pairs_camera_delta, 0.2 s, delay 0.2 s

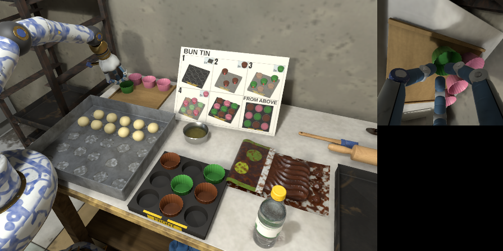R -324 -215 1230, 20 54 82, 48 -78 40, 15, tips 0 -16 146, 14 8 147, -13 8 146. Base. Camera 706, -3 -76 -64

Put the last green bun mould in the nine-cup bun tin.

position x=+4 y=+12 z=+15 grip=+1 thumb thumb_x=+0 thumb_y=+0 thumb_z=+0 index index_x=-1 index_y=-1 index_z=-1 middle middle_x=+0 middle_y=+0 middle_z=+0 | base forward=+0 left=+0 turn_left=+0.0
